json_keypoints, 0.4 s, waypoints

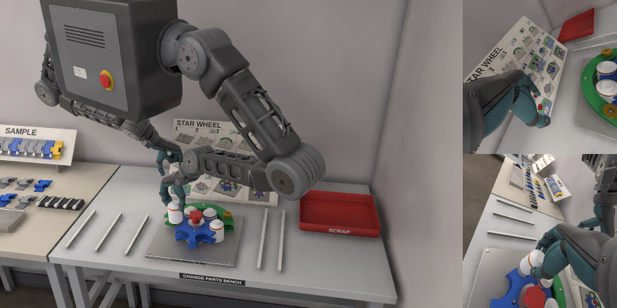R 92 -55 122, 0 1 -100, 2 100 1, 38, tips 15 19 125, 24 72 125, 6 72 126, -10 43 56. L 219 81 141, 0 0 -100, -94 35 0, 34, tips 15 -13 125, 15 -81 126, 6 -44 74, -10 -40 66. Base. Camera -622 -822 860, 70 53 -48, 60 -80 0
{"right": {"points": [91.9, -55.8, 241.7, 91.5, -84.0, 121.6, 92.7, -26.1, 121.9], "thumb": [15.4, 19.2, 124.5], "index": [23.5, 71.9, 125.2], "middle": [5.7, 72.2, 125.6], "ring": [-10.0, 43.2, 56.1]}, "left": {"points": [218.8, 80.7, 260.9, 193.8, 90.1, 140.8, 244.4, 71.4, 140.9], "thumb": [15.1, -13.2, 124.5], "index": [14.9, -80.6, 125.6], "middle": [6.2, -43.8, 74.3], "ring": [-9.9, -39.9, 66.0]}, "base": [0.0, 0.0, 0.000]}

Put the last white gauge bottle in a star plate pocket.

{"right": {"points": [91.7, -60.0, 231.7, 91.2, -79.8, 111.4, 92.1, -35.9, 112.1], "thumb": [16.4, 37.0, 121.3], "index": [22.8, 64.0, 123.7], "middle": [6.3, 63.6, 123.1], "ring": [-10.0, 42.8, 56.1]}, "left": {"points": [218.0, 80.5, 261.6, 192.6, 90.0, 141.6, 243.9, 71.1, 141.7], "thumb": [15.1, -13.4, 124.5], "index": [15.3, -80.6, 125.6], "middle": [6.3, -43.8, 74.4], "ring": [-9.9, -39.9, 66.1]}, "base": [-0.2, 0.4, 0.000]}
